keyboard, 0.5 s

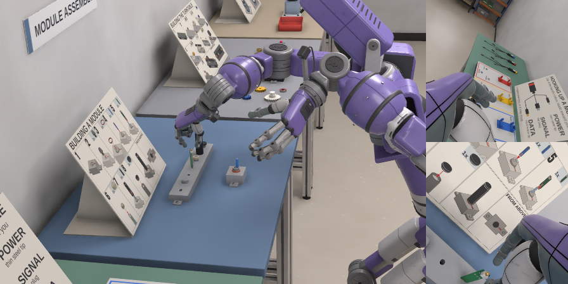R -108 886 1946, 6 96 28, -98 0 20, 12, tips 15 28 125, 15 66 126, 7 44 74, -10 40 66. L 61 616 1408, -89 43 13, 2 -26 96, 96, tips 15 12 123, 21 -106 124, 4 -106 125, -13 -107 122. Base. Camera 988, -2 41 91, 100 5 0

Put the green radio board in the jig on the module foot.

R> a1 f17 w1 e1 x11 thumb 0 7 0 index 1 -7 0
